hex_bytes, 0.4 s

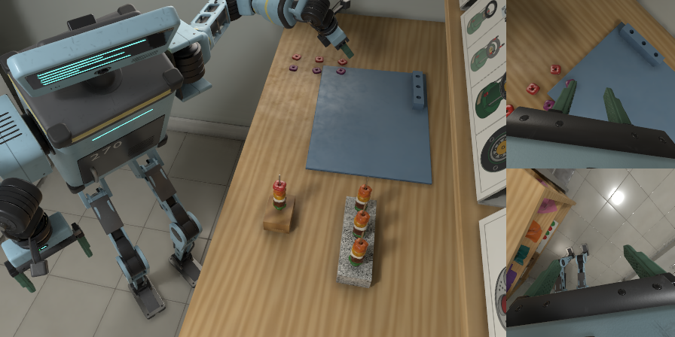R -421 811 453, 0 100 0, -78 0 -63, 110. L 263 914 1291, 54 82 19, 35 0 -94, 48. Base. Camera 1055, -3 76 65, 100 4 0

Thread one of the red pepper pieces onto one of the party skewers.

8008008008008008000008B944AAC39018056968F6800800800
